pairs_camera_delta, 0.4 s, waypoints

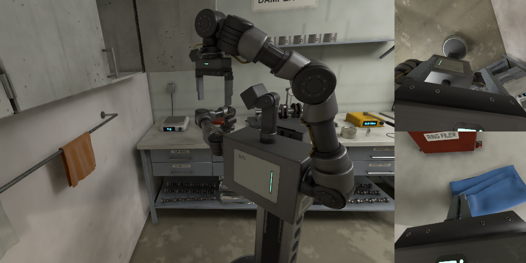R 232 13 1737, -7 47 88, 98 -12 14, 4. L 51 -103 652, 5 93 36, -64 -24 72, 110. Camera 1611, -6 -93 -36

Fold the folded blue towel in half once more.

R: position x=-14 y=-10 z=+32 rotation rx=-1.9 ry=-2.1 rz=-1.0 grip=-4 | L: position x=+0 y=+0 z=+0
